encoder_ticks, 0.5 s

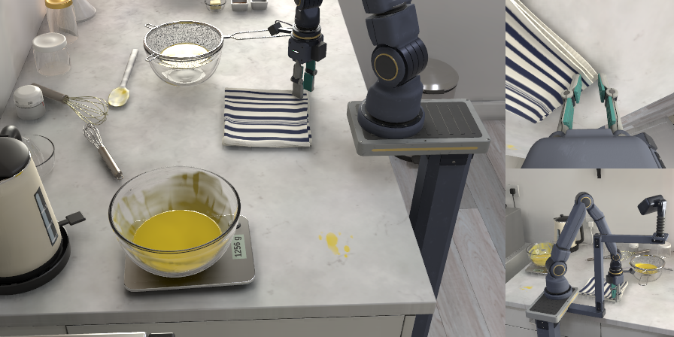R joints 48 22 -12 136 12 22 -27, 258 -240 24, 0 0 -100, -68 -73 0, 29. Camera 441 1156 879, -4 -79 -62, -100 4 0
2590,2303,1913,3600,2182,2298,1746,29

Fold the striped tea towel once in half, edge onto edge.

2590,2304,1914,3599,2182,2298,1746,0
